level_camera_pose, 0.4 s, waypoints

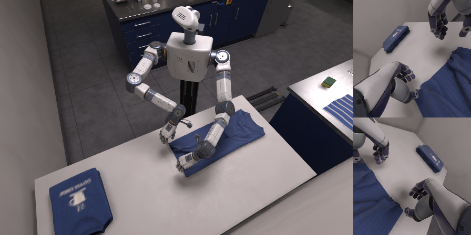R -47 1081 601, 1 100 0, -69 0 -72, 35, tips 15 22 124, 21 72 125, 4 72 125, -13 72 122, -28 74 109. L 46 1099 442, -2 100 0, 98 2 22, 31, tips 15 -24 124, 21 -70 125, 4 -70 125, -13 -71 122, -28 -72 109. Base. Camera 1183, 0 81 59, 100 0 0
R488770400501600500431500428035t500500500i500500500m500500500r500500500l500500500 L511775361498600500598502522031t500500500i500500500m500500500r500500500l500500500 B500500500

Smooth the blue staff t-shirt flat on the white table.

R488770403500600500431500428039t500499500i500503500m500501500r500502500l500503500 L510782366500600500596500527029m500500499r500502500
